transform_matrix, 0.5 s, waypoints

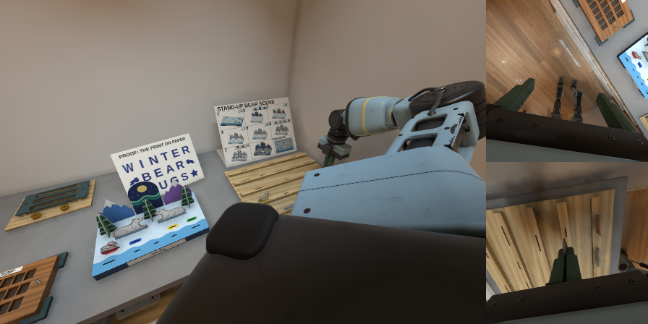R 84 -793 92, 1 0 -100, -83 56 -1, 2. L 493 124 331, 0 0 -100, 0 -100 0, 110. Base. Head -63 34. Camera 116 -79 540, 37 -74 -56, -89 -45 0
right matrix: -0.564 -0.825 0.013 0.084 -0.825 0.564 -0.001 -0.793 -0.007 -0.011 -1.000 0.092; gripper: 0.002
left matrix: 1.000 0.000 0.002 0.493 0.000 -1.000 -0.001 0.124 0.002 0.001 -1.000 0.331; gripper: 0.110
base: 0.000 0.000 0.000
head: -1.107 0.594

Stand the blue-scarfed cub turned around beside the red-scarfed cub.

right matrix: -0.059 -0.998 0.010 0.165 -0.998 0.059 0.009 -0.695 -0.009 -0.009 -1.000 0.126; gripper: 0.000
left matrix: 1.000 0.000 0.002 0.494 0.000 -1.000 -0.001 0.125 0.002 0.001 -1.000 0.331
